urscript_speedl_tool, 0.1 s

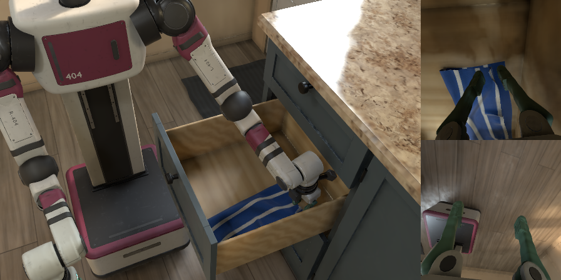R -326 972 348, 0 100 0, -92 0 -39, 100. L 287 1023 657, 13 99 8, 57 -1 -82, 26. Camera 1506, 1 74 67, 100 -1 0

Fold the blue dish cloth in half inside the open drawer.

speedl(in_tool([0.000, 0.000, 0.000, 0.00, 0.00, 0.00]), a=5) # right
rq_move(0) # right
speedl(in_tool([-0.011, 0.000, 0.080, 0.05, 0.04, 0.00]), a=5) # left
rq_move(188) # left
